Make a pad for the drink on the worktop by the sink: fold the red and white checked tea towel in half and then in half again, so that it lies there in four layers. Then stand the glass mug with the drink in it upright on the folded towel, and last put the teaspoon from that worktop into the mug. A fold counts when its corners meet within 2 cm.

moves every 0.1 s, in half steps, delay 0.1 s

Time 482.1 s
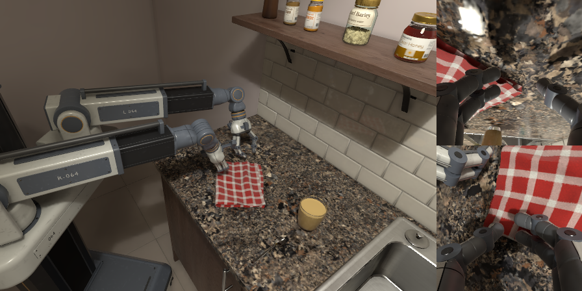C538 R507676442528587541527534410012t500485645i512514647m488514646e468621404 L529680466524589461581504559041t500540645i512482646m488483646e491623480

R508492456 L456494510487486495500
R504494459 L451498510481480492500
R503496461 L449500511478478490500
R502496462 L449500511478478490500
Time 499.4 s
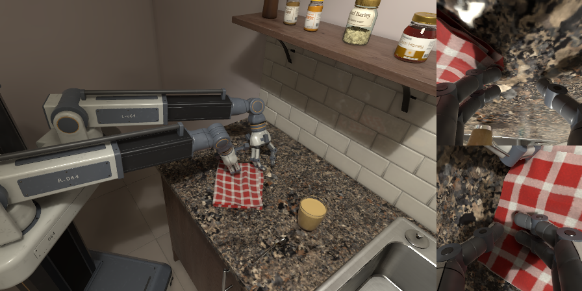C538 R518683449528587541527534410011t500485645i512514647m488514647e479627412 L550685451523589461581504558040t500540645i512483645m488483646e511627469

R491500500
R489498499
R489498499
R489498499
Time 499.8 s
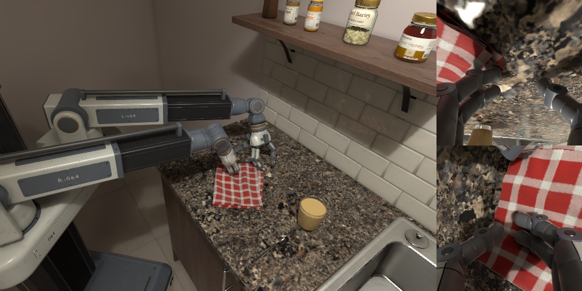C538 R516683449528587541527534410011t500485645i512514647m488514646e477627412 L550685451523589461581504558040t500540645i512483645m488483646e511627469

R489498499
R489498499
hold
hold
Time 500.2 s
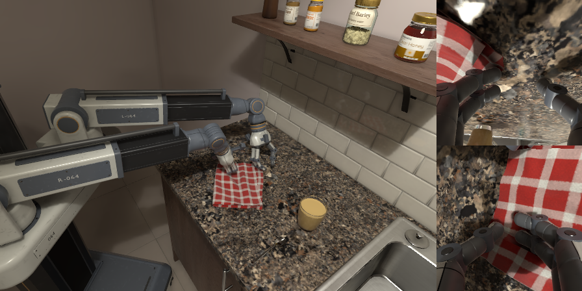C538 R514683449528587541527534410011t500485645i512514647m488514646e476627411 L550685451523589461581504558040t500540645i512483645m488483646e511627469

hold
R502488501
R510478503
R525482509
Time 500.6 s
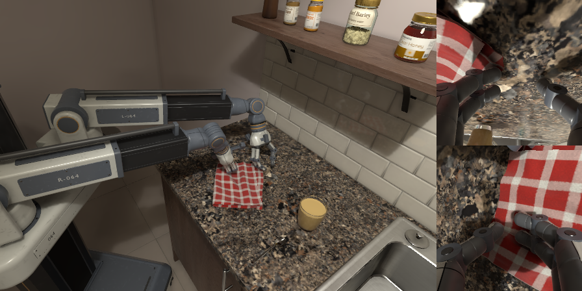C538 R515681450528587541527534410011t500485645i512514647m488514646e477625412 L550685451523589461581504558040t500540645i512483645m488483646e511627469

R535492515
R538500518
R533502515
R520508509
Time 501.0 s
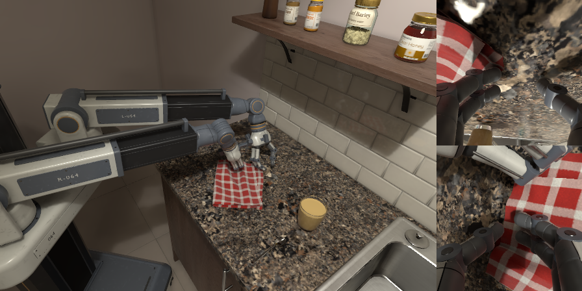C538 R523681453528587541527534410011t500485645i512514647m488514646e484625416 L550685451523589461581504558040t500540645i512483645m488483646e511627469

R509512505
R502508501
hold
hold
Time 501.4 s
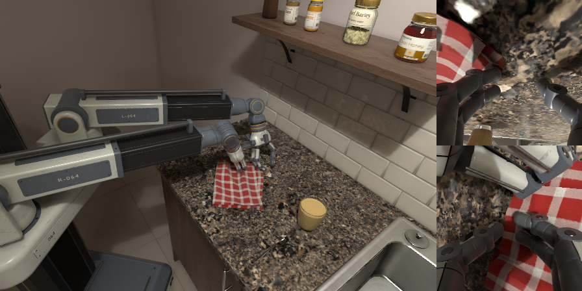C538 R524683454528587541527534410011t500485645i512514647m488514646e486627416 L550685451523589461581504558040t500540645i512483645m488483646e511627469

hold
R488498500
R477498501
R472498501
R475498500
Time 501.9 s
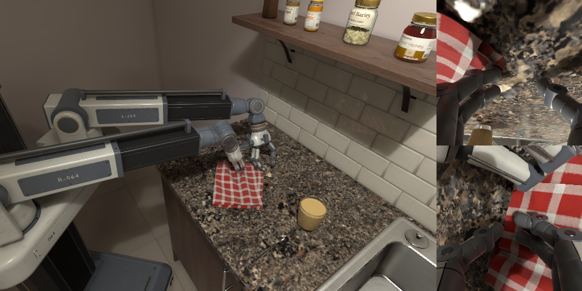C538 R521683454528587541527534410011t500485645i512514647m488514646e482627416 L550685451523589461581504558040t500540645i512483645m488483646e511627469

R484498500
hold
hold
hold
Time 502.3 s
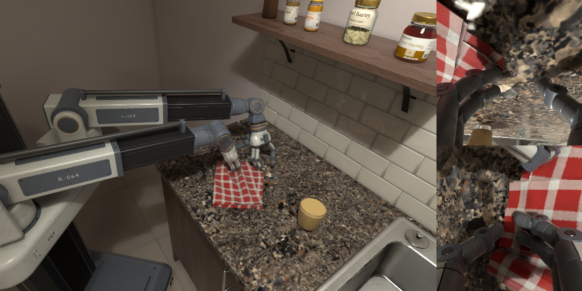C538 R519683454528587541527534410011t500485645i512514647m488514646e480627416 L550685451523589461581504558040t500540645i512483645m488483646e511627469

R500482500
R500468500
R489464503
R476466510
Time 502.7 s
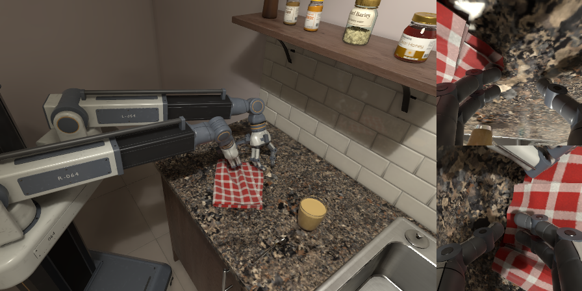C538 R518678454528587541527534410011t500485645i512514647m488514646e480623416 L550685451523589461581504558040t500540645i512483645m488483646e511627469

R462474516
R451484519
R447500519
R450510516
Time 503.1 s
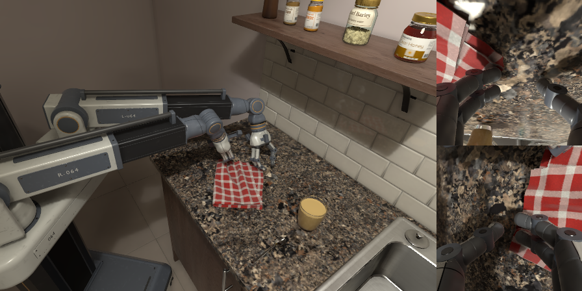C538 R509675458528587541527534410011t500485645i512514647m488514646e471620419 L550685451523589461581504558040t500540645i512483645m488483646e511627469

R461518513
R476520507
R491522504
R502524501
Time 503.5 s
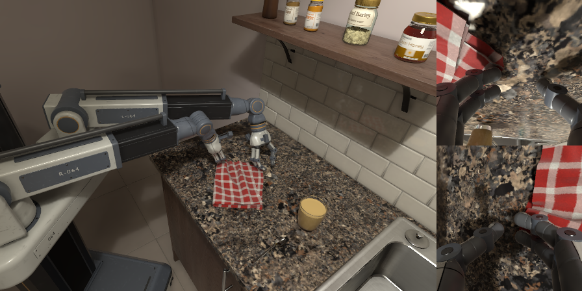C538 R503679460528587541527534410011t500485645i512514647m488514646e466624420 L550685451523589461581504558040t500540645i512483645m488483646e511627469

R504522500
R503516499
hold
hold
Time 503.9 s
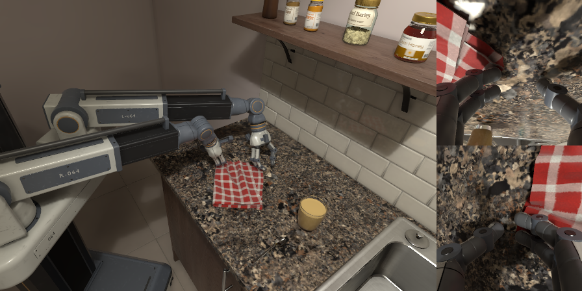C538 R504683460528587541527534410011t500485645i512514647m488513646e467627421 L550685451523589461581504558040t500540645i512483645m488483646e511627469

hold
L498492499
L497482501
L487480507
Rm500502501 L475484512
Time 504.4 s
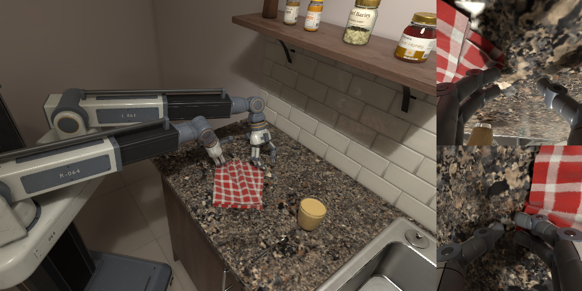C538 R504683460528587541527534410011t500485645i512514647m488513646e467627421 L549682452523589461581504558040t500540645i512483645m488483646e510625469

L467490519
L463496521
Rm500502501 L461498522
L461498522
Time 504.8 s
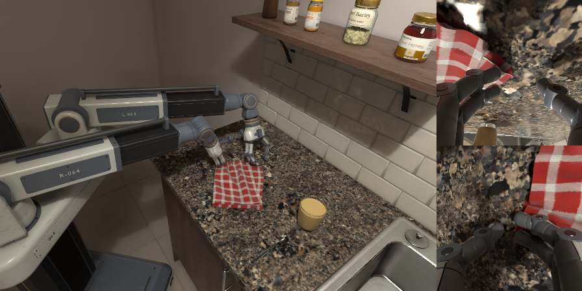C538 R504683460528587541527534410011t500485645i512514647m488513646e467627421 L541682456524589461581504558040t500540645i512483645m488483646e503624473

Rm500503501 L470500518
L481504510
hold
Rm500503502 L496500500
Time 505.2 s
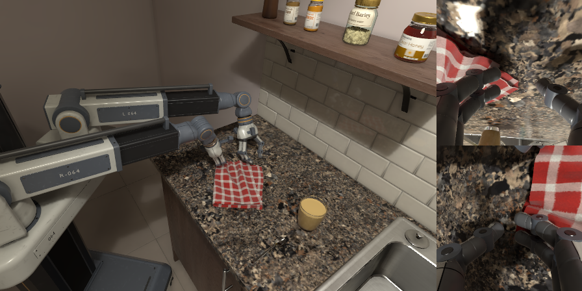C538 R504683460528587541527534410011t500485645i512514647m488513646e467627421 L537683459523589461581504558040t500540645i512483645m488483646e499625475

hold
hold
R499490497
R498480495m500504501
R500474487m500502500
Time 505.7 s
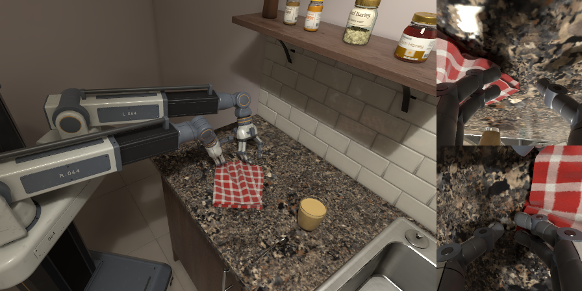C538 R504682460528587541527534410012t500485645i512514647m488515648e467626420 L537683459523589461581504558040t500540645i512483645m488483646e499625475

R502474476m500499499
R507478458m500498499
R514480441500502500500
R526482439504510502500
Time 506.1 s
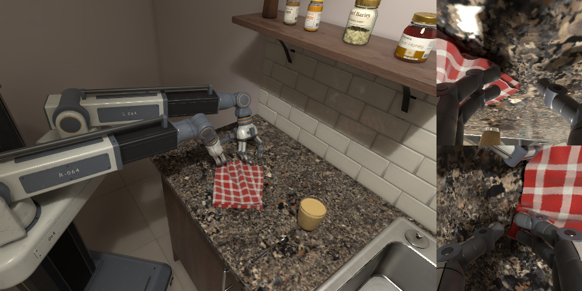C538 R505678453528587541527534410012t500485645i512514647m488515647e468622413 L537683459523589461581504558040t500540645i512483645m488483646e499625475

R539486446508520502500 L498496499
R546492452510528503500
R550494454511532504500
R552494455511534504500
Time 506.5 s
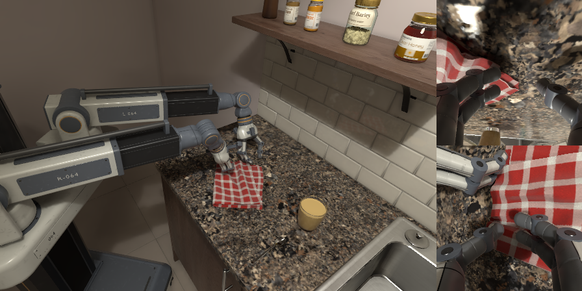C538 R514676442532585541512540409012t500485645i512514647m488515647e473622404 L537683459523589461581504558040t500540645i512483645m488483646e499625475

R554494459511534504500
R555498471511534504500
R554502484513534505500
R553504499516532504500
